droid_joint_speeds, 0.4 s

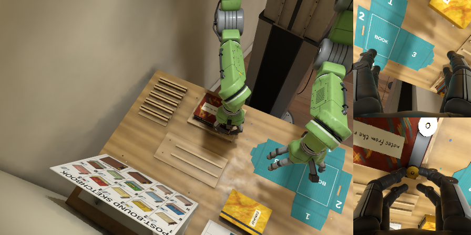R joints -39 -4 26 79 135 126 56, 386 48 66, 0 0 -100, -48 88 0, 16, tips 18 -15 147, 18 17 147, -18 16 146, -18 -16 146. L joints 18 -29 61 81 119 148 -131, 396 304 168, 0 0 -100, 61 -79 0, 126, tips 18 74 147, 18 -74 147, -18 -74 147, -18 74 147. Torso joints 848. Base. Camera 779 252 1014, -28 -36 -89, -66 75 -9

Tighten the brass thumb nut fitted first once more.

[0.00, 0.01, -0.01, 0.00, 0.00, 0.00, 0.07, 0.89, 0.000, 0.000, 0.000, 0.000, 0.000, 0.000, 0.000, 0.000, 0.000, 0.000, 0.000, 0.000, 0.00, 0.00, 0.00, 0.00, 0.00, 0.00, 0.00, 0.00, 0.000, 0.000, 0.000, 0.000, 0.000, 0.000, 0.000, 0.000, 0.000, 0.000, 0.000, 0.000, 0.000, 0.000, 0.000, 0.000]
